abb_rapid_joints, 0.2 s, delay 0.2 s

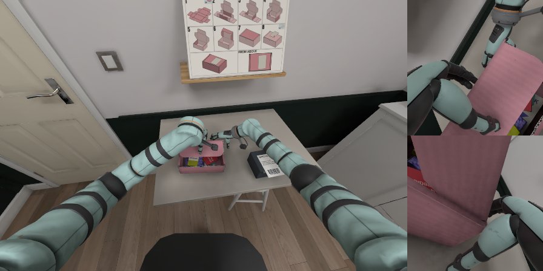R joints 53 24 -36 53 103 -64 -44, 595 -89 804, 6 16 -98, 34 92 18, 81, tips 13 -10 103, 18 89 104, 3 90 105. L joints 50 18 -41 105 57 -116 86, 492 5 928, -1 0 -100, -97 22 1, 65, tips 14 -1 104, 18 -78 105, 3 -78 105. Torso joints 266. Base. Head 0 42. Camera 130 -1 1391, 67 0 -74, 0 -100 0
T_ROB_R: MoveAbsJ [52.6,24.4,-36.0,52.5,103.0,-64.0,-44.0], vmax, fine, tool0;
T_ROB_R: g_MoveTo 80.6;
T_ROB_R: Set_thumb [12.7,-10.3,103.3];
T_ROB_R: Set_index [17.9,89.1,104.0];
T_ROB_R: Set_middle [3.2,89.7,105.2];
T_ROB_L: MoveAbsJ [50.0,17.6,-41.0,105.0,57.4,-115.9,85.5], vmax, fine, tool0;
T_ROB_L: g_MoveTo 64.6;
T_ROB_L: Set_thumb [13.6,-0.7,104.4];
T_ROB_L: Set_index [17.8,-77.9,105.5];
T_ROB_L: Set_middle [3.4,-77.9,105.1];
Set_torso [265.6];
Set_base [0.0,0.0,0.0];
Set_head [0.0,42.1];

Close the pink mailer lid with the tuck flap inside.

T_ROB_R: MoveAbsJ [52.3,24.3,-36.0,52.6,102.9,-63.9,-44.2], vmax, fine, tool0;
T_ROB_R: Set_thumb [12.8,-10.3,103.4];
T_ROB_R: Set_index [17.8,89.3,103.9];
T_ROB_R: Set_middle [3.2,89.9,105.2];
T_ROB_L: MoveAbsJ [46.7,19.6,-45.0,103.0,46.6,-103.1,81.3], vmax, fine, tool0;
T_ROB_L: g_MoveTo 64.1;
T_ROB_L: Set_thumb [12.3,-0.6,105.3];
T_ROB_L: Set_index [17.8,-76.9,105.5];
T_ROB_L: Set_middle [3.5,-77.7,105.1];
Set_head [0.0,42.2];
